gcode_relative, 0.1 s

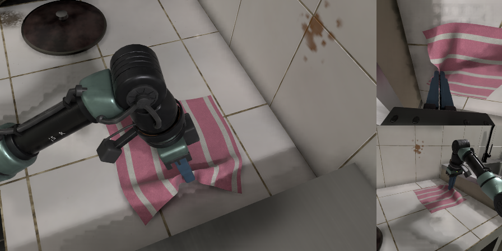R 623 -154 44, 28 -14 -95, 8 99 -13, 2. Camera 487 -367 559, 28 49 -83, 92 -39 9

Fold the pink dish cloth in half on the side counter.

G91 G1 X0.7 Y3.1 Z5.1 A-1.7 B0.1 C0.0 S0.0
